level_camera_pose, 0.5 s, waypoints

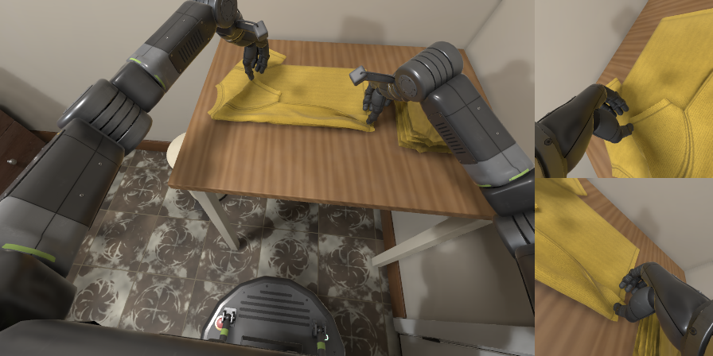R 254 452 443, 0 100 0, 12 0 99, 31, tips 15 24 124, 21 70 125, 4 70 125, -12 70 122, -28 72 109. L -40 434 588, -3 100 -4, -59 -5 -81, 25, tips 15 -27 124, 21 -67 125, 4 -67 125, -12 -68 122, -28 -70 109. Base. Camera 476, -2 87 49, 100 2 0
R563613361500600500512500599031t500500500i500500500m500500500r500500500l500500500 L490609397497600496441495419025t500500500i500500500m500500500r500500500l500500500 B500500500

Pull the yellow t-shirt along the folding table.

R564613362501600500512500599031 L491604398497600496441495420030t500503500i500497500m500497500r500497500l500497500
